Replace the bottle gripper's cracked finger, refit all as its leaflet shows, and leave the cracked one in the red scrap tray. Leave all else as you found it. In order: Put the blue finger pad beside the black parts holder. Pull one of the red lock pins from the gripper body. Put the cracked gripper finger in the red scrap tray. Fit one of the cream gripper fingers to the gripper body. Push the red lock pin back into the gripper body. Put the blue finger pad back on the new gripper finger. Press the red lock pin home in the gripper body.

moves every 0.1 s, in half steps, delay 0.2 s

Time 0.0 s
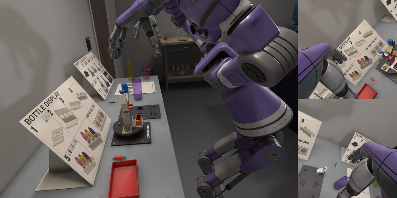C525 R495522491500600500404500529096t515488623i521606624m504606625r487607622e544504548 L488521380500600500596500471096t515512623i521394624m504394625r487393622e559522345

hold
B497502505
B489508518
B478515536
B467522552
B461526561
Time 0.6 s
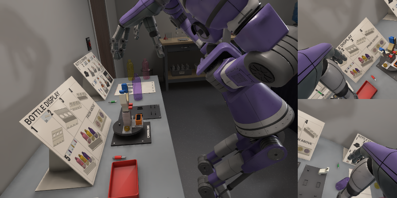C525 R495522489500600500404500527096t515488623i521606624m504606625r487607622e543504546 L491521377501600499596499473096t515512623i521394624m504394625r487393622e563522343

B459527564
B461526562
B466522555
B475517541
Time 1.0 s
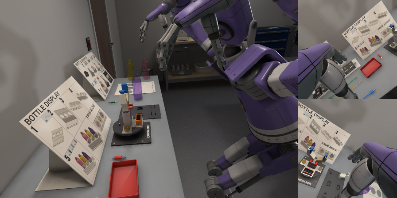C525 R506522451500600500400500507096t515488623i521606624m504606625r487607622e541504521 L524521341500600500600500493096t515512623i521394624m504394625r487393622e596522325

B484510525
hold
hold
hold
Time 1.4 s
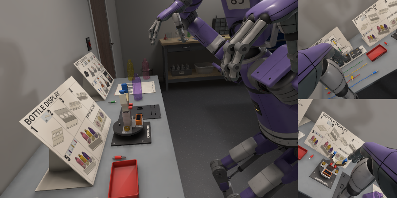C525 R515521432500600500400500497096t515488623i521606624m504606625r487607622e543504503 L545521325500600500600500503096t515512623i521394624m504394625r487393622e622522315

hold
hold
hold
hold
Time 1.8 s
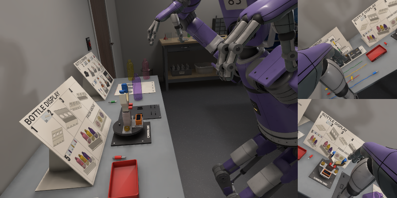C525 R514522434500600500400500497096t515488623i521606624m504606625r487607622e542504504 L543521326500600500600500503096t515512623i521394624m504394625r487393622e622522316

hold
hold
hold
hold
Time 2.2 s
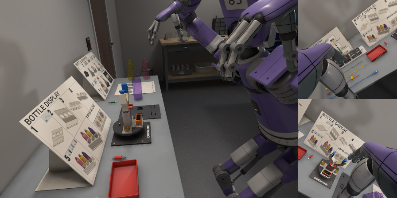C525 R514522434500600500400500497096t515488623i521606624m504606625r487607622e543504503 L544521326500600500600500503096t515512623i521394624m504394625r487393622e622522316

Ri498500500m500487500r500495501
Ri496500500m500461491r500472499
Ri495500500m501443468r501440477
Rm502453453r502441452
Ri498500500m502476459r504465451
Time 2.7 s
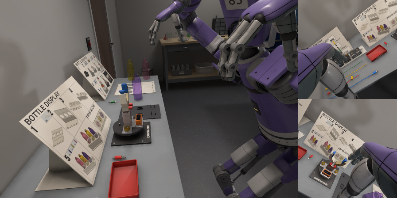C525 R514522434500600500400500497095t515488623i519606624m504591625r487598623e543504503 L544521326500600500600500503096t515512623i521394624m504394625r487393622e622522316

Rr502491467
Rr500499487
Rr500500494
hold
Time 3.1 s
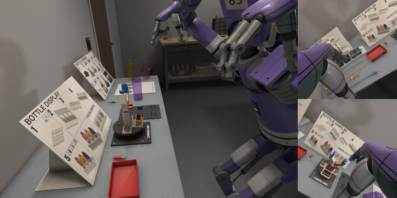C525 R514522434500600500400500497072t515488623i516605624m506544576r490540572e543504503 L544521326500600500600500503096t515512623i521394624m504394625r487393622e622522316

Li499500500m500513500r500505501
Li496500500m500539491r500528499
Li495500500m501557468r501560478
Li495500500m502547453r502559452
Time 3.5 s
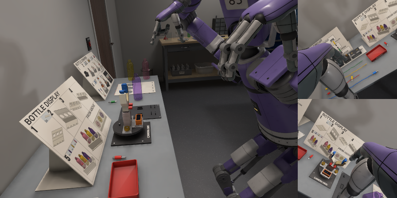C525 R514522434500600500400500497072t515488623i516605624m506544575r490540566e543504503 L544521326500600500600500503096t515512623i521394624m504396625r487394622e622522316

Lm502524459r504536447
Lr502509465
Lr500501490
Lr500500497
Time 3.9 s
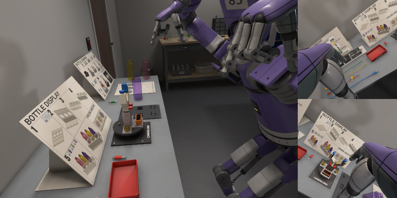C525 R514522434500600500400500497072t515488623i516605624m506544575r490540566e543504503 L544521326500600500600500503072t515512623i515395624m506455581r490460579e622522316

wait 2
L495506498500502500500
L483522494498508501500
L465546488494518502500e482530482
L445572488491530504500e473544476
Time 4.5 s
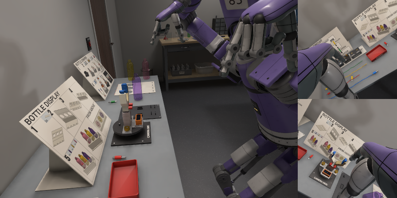C525 R514522434500600500400500497072t515488623i516605624m506544575r490540566e543504503 L543522326500600500600500503072t515512623i515395624m506456575r490460567e622523315

L425596496487540505500e460560471
L410614513482552509500e444574469
L399622539479562513500e430582472
L393626571477570518500e418584479
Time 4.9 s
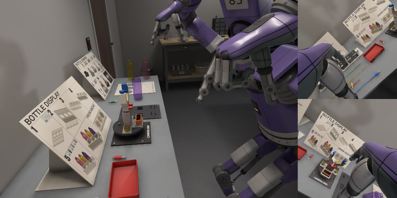C525 R514522434500600500400500497072t515488623i516605624m506544575r490540566e543504503 L532537324497600494598502481072t515512623i515395624m506456575r490460566e615532310

L397620602475574523500e414582490
L406608631473580530500e409574500
L419592652476580536500e408566512
L438570661479576539500e416554517
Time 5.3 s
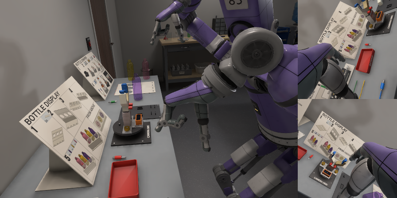C525 R514522434500600500400500497072t515488623i516605624m506544575r490540566e543504503 L512560334482597484581505441072t515512623i515395624m506456575r490460566e598550306

L462548651483566537500e425542522
L479532634488558533500e439532520
L491520605492544527500e454522519
L497510568497528519500e471514514
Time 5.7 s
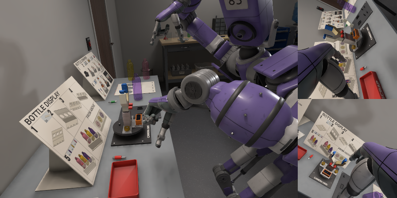C525 R514522434500600500400500497072t515488623i516605624m506544575r490540566e543504503 L494579371446583489528505404072t515512623i515395624m506457575r490460566e579563310

L500504532499514509500e491506504
hold
hold
hold
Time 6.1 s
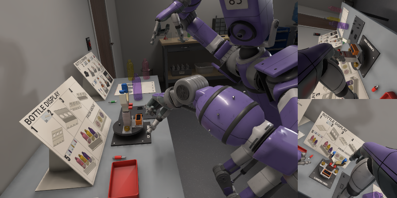C525 R514522434500600500400500497072t515488623i516605624m506544575r490540566e543504503 L492582388433574500504503400072t515512623i515395624m506457575r490460566e571566313

hold
R494504500t500502500i500499500 Lt500498501i500506502
R486508502t500507502i499493502 Lt500493502i500513502
R477514503t500512501i500489501 Lt500488501i500516501
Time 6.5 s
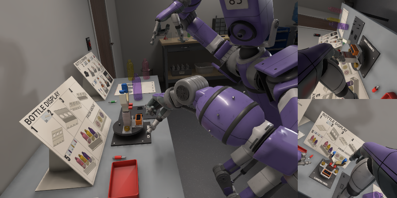C525 R514522434500600500400500497072t515488623i516605624m506544575r490540566e543504503 L492582388433574500503503400071t515512623i515395624m506457575r490460566e572566313

R469520504t500515501i500485501 Lt500487501i500512500
R459526506i500488500 Lt500490500i500509500
R449530508t500510500i500489500 Li500511500
R447532508t500511500i500488500 Lt500496499i500512500
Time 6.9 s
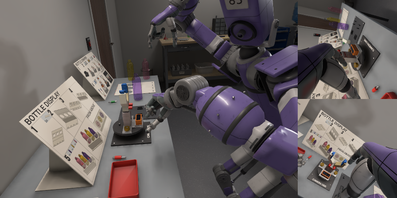C525 R510524434500600500400500497054t515499625i515593626m506544575r490540566e541507504 L492582388433574500504503400053t515502625i515411625m506457575r490460566e572566313

R445534509t500512500i500488500 Lt500491500i500511500
R445534507t500510500i500489500 Lt500490500i500512500
R445534507t500509500i500495500 Lt500490500i500508500
R445536507t500502499i500495499m500500499 Lt500491500i500506500
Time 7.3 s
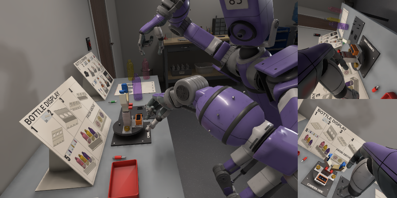C525 R497532436500600500400500497031t515514625i515577626m506544575r490540566e537512505 L492582388433574500504503400035t515491625i515425626m506457575r490460566e572566313

R445534507t501517496i502480495m500500497r500500498 Lt500491500i500504500
R445534507t500501500i500499500m499500500r501500500 Lt500489500
R445534507t501510499i501492499m500500499r500500499 Lt500495499i500507499m500500499r500500499
R445534507t499494501i498511502m500500502r500500501 Lt501483495i502519494m500500497r500500498
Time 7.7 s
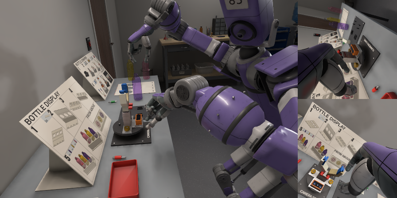C525 R484540438500600500400500497013t516526623i516563623m506544573r490540565e534518505 L492582388433574500504503400020t515480625i515433626m506457575r490460566e572566313

R447534507t500496501i499506501 Lt500496500i500499500m499500500r500499500
R453536506t499494501m500500501 Li499494501m500500501r500500501
R459538506 Lr500500501
R469534504
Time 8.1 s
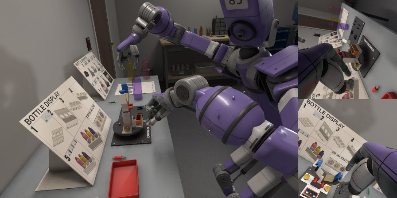C525 R473547439501600500400501497019t515523624i515571625m506543574r490540566e531523504 L492582388433574500504503400004t516469623i516442624m506457573r490460566e572566313

R479532502 Lt500501500
R487524501
R494516500500498500500
R497508499
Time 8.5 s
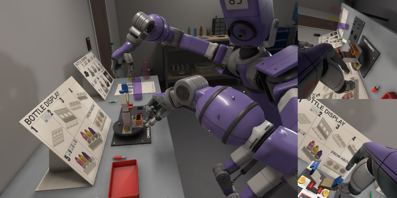C525 R467555440500600500400500497021t515522624i515572625m506544574r490540566e529527503 L492582388433574500504503400011t515472625i515435625m506456574r490460566e572566313

hold
hold
hold
R501510502
R501522502500502500500
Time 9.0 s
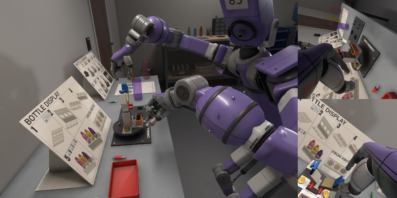C525 R466556440500600500400500496021t515522624i515572625m506544574r490540566e528528504 L492582388433574500504503400011t515472625i515435625m506456574r490460566e572566313

R501530502
R501528502
R500524500
R500518500
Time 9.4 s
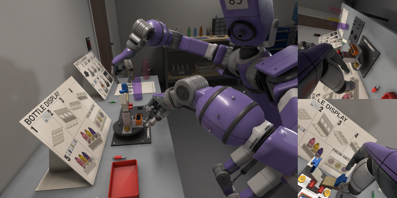C525 R466560440500600500400500497021t515522624i515572625m506544574r490540566e528530505 L492582388433574500504503400011t515472625i515435625m506456574r490460566e572566313

R500510500
hold
R500500500
hold
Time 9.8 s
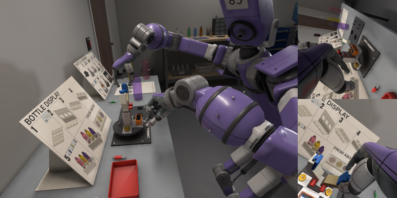C525 R466564440500600500400500497021t515522624i515572625m506544574r490540566e528532506 L492582388433574500504503400011t515472625i515435625m506456574r490460566e572566313

Rt500504500i500497500
Rt500506500i500495500
hold
Rt500505500i500495500
Rt500504500i500495500
Rt500504500i500495500
Rt500501500i500499500
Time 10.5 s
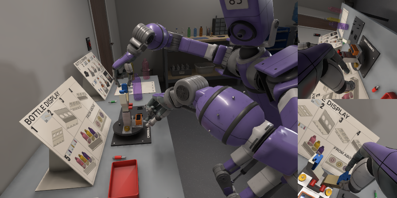C525 R466564440500600500400500497014t515527624i515567625m506543574r490540566e528532506 L492582388433574500504503400011t515472625i515435625m506456574r490460566e572566313

Rt501507498i501493498m500500499r500500499
Rt501513496i502487496m500500497r500500497
Rt501517494i502483494
Rm500500497r500500497
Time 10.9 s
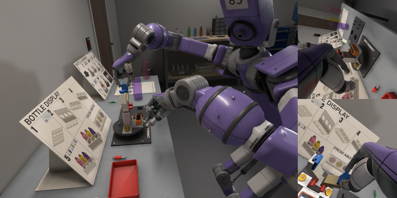C525 R466564440500600500400500497010t515529625i515565626m506543574r490540566e528532506 L492582388433574500504503400011t515472625i515435625m506456574r490460566e572566313

Rt501517495i502483494m500500497r500500497
Rt502517495m500500497
Rm500500497r500500497
hold
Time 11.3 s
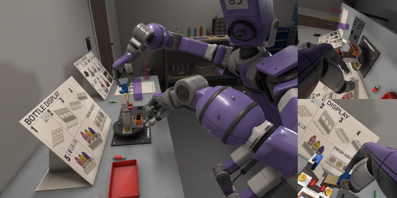C525 R466564440500600500400500497009t515530624i515563625m506544570r490540561e528532506 L492582388433574500504503400011t515472625i515435625m506456574r490460566e572566313

R500498500m500500497r500501497
R503486501
R503472501
R502464499m500500497r500501498
R503460501
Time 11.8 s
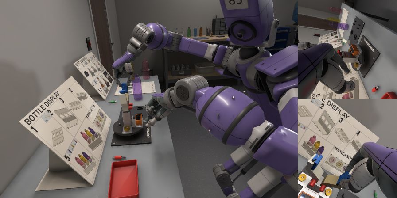C525 R466563441500600500400500497009t515530624i515563625m507544566r490541558e528532506 L492582388433574500504503400011t515472625i515435625m506456574r490460566e572566313

R505452511
R507452527m500501499r500501499e517472515
R516474560e524488549
R524500592502500499500 L501500502
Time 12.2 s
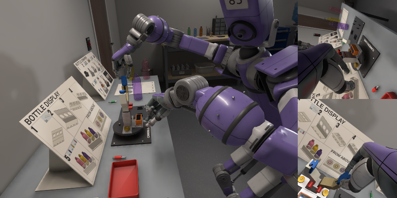C525 R467556441500600500400500497009t515530624i515563625m507544564r490542556e529528505 L492582388433574500504503400011t515472625i515435625m506456574r490460566e572566313

R528516607502500499500 L500500515494500502500
R528522607 L497504529488500503500
R525538598502500499500 L496506549479500502500
R519558589 L495508567471502503500
